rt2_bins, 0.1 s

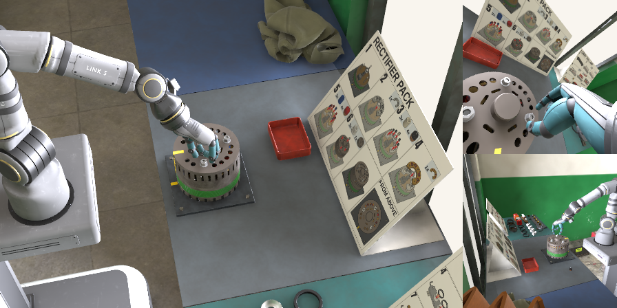R 433 -49 144, 0 0 -100, 81 -58 0, 15, tips 12 20 104, 13 59 106, 5 36 62. Base. Camera 315 -1001 1279, 12 64 -76, 98 -21 -2

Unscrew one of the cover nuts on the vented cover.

0 128 128 126 128 128 128 206 128 128 128 128 128 128 128 128 128 128 128 128
